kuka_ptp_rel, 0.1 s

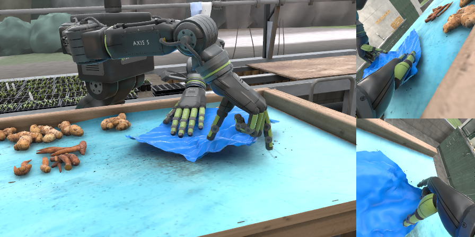R joints 90 42 -84 40 94 -65 -17, 658 -411 944, -12 -2 -99, 96 24 -12, 70, tips 15 -11 123, 15 105 124, 6 43 74, -10 40 66, -21 40 59. L joints 77 -5 -91 72 72 -37 6, 452 -256 867, 6 -21 -98, -25 94 -22, 30, tips 55 -104 74, 26 -142 98, 4 -154 101, -17 -143 99, -39 -123 85. Torso joints 376. Camera 843 -971 1181, -48 82 -31, 87 49 -5

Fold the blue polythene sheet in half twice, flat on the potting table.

R: PTP_REL {A1 0.03, A2 0.09, A3 -0.10, A4 0.25, A5 -0.14, A6 -0.20, A7 0.18}
R: GRIP(70.3)
L: GRIP(28.9)
